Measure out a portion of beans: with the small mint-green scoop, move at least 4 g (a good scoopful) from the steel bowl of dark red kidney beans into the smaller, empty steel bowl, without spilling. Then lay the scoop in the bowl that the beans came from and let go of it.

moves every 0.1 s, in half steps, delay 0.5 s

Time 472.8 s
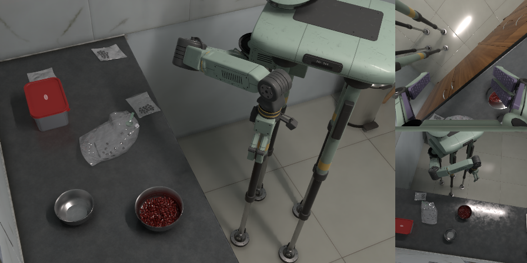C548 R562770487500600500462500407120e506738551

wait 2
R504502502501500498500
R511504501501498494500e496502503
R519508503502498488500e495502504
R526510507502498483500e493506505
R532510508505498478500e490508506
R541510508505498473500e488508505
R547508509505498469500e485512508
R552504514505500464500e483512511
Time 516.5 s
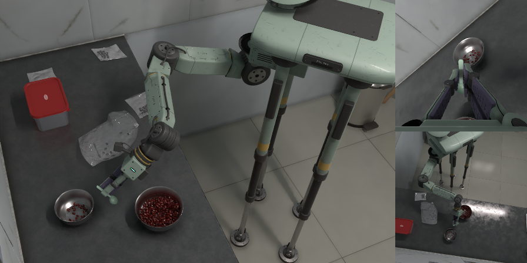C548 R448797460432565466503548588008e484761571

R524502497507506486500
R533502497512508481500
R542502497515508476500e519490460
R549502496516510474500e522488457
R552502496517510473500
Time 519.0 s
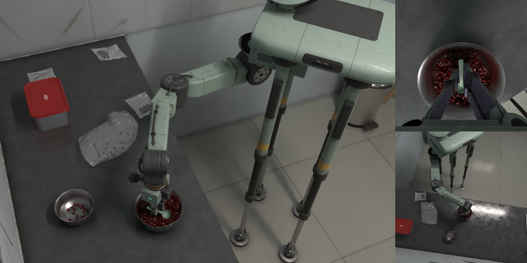C548 R483817457498600502538499593008e494773544

hold
hold
R498498499
hold
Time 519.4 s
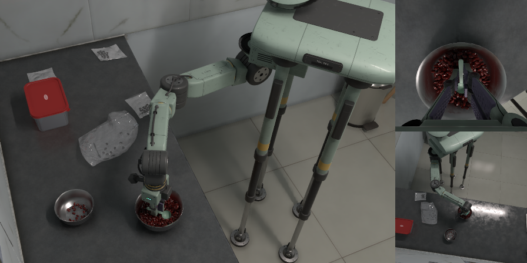C548 R483817457499600501538499593008e494773545

R500500500
hold
hold
R501500498
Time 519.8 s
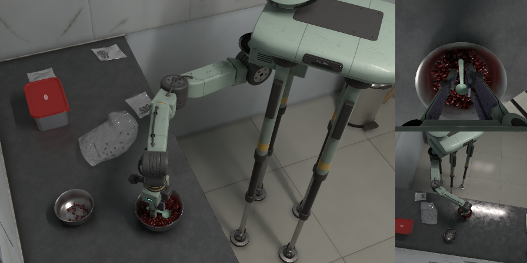C548 R483818457498600502538499593027e494773544

hold
R500496500
R500486500
R500474500
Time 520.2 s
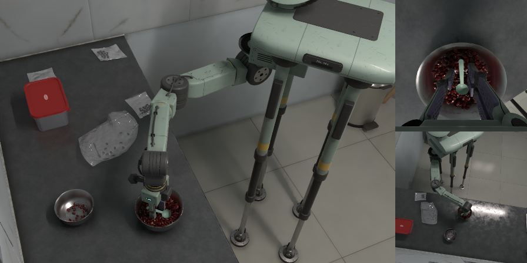C548 R483817457498600502538499593028e494773544

R500456500
R499440502500500500532e513466498
R502426505e515456501
R507416508
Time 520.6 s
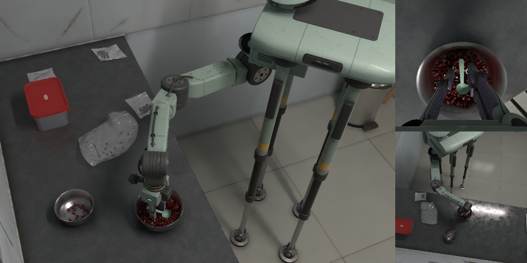C548 R483817457498600502538499593028e495773544

R517412507500500500500
R526412507
R533420510
R536430512e516460504
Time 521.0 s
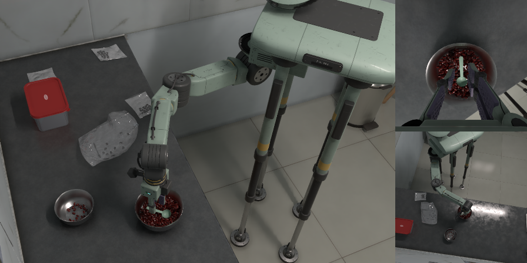C548 R483806457498600502538499593032e497766543

R530448511
R521464511
R509484505
R502496501
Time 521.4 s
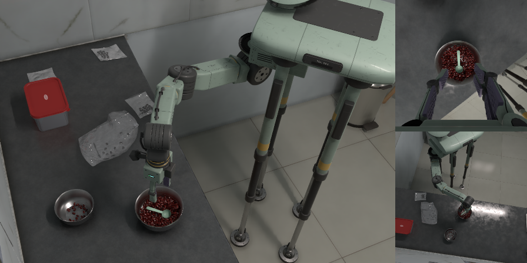C548 R488787459498600502538499593060e502757542

hold
hold
hold
hold
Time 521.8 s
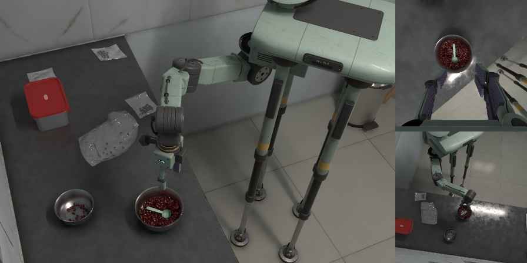C548 R493776462498600502538499593060e503752543

hold
hold
hold
hold
